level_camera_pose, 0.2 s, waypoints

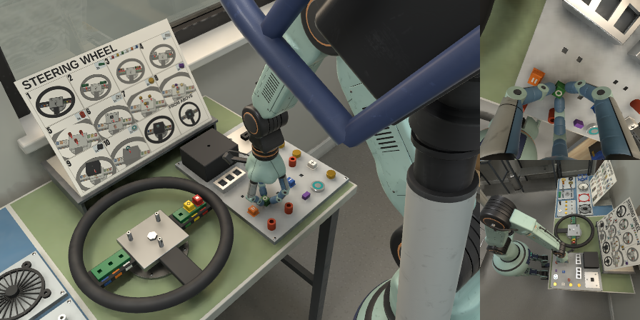R 26 804 733, 0 100 0, 72 0 69, 19, tips 0 -17 144, 16 9 145, -16 8 145. Base. Camera 823, -3 68 74, 100 5 0
R507701433500600500572500569019t500500500i500500500m500500500 B500500500

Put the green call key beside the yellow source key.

R506700433500600500572500569004t500501500i495498498m504498499
